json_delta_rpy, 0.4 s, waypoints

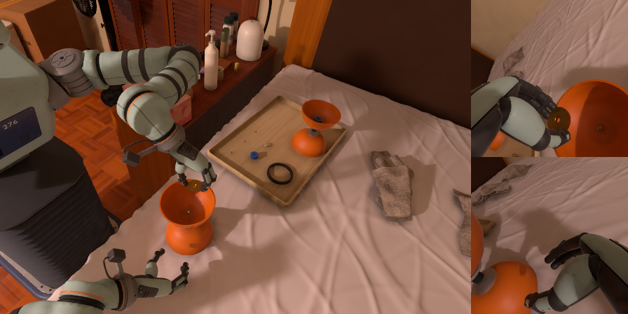R 633 41 52, -28 85 -46, 94 13 -33, 48, tips 13 9 105, 17 70 105, 3 70 105. L 605 166 183, 0 0 -100, -94 -34 0, 28, tips 14 -18 105, 18 -59 105, 3 -57 105. Base. Camera 837 -127 687, -29 61 -74, 85 52 9

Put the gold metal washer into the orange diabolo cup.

{"right": {"position": {"x": -0.1, "y": 0.1, "z": 0.1}, "thumb": {"thumb_x": -0.1, "thumb_y": 0.6, "thumb_z": 0.0}, "index": {"index_x": -0.1, "index_y": -0.1, "index_z": 0.0}, "middle": {"middle_x": 0.0, "middle_y": 0.3, "middle_z": 0.0}}, "left": {"position": {"x": -1.7, "y": -24.7, "z": -37.3}, "rotation": {"roll": -0.3, "pitch": 0.0, "yaw": -0.1}, "grip": 0.15, "thumb": {"thumb_x": -0.1, "thumb_y": -8.9, "thumb_z": -2.0}, "index": {"index_x": -0.8, "index_y": 6.0, "index_z": -1.0}, "middle": {"middle_x": 0.2, "middle_y": 2.4, "middle_z": -0.2}}}
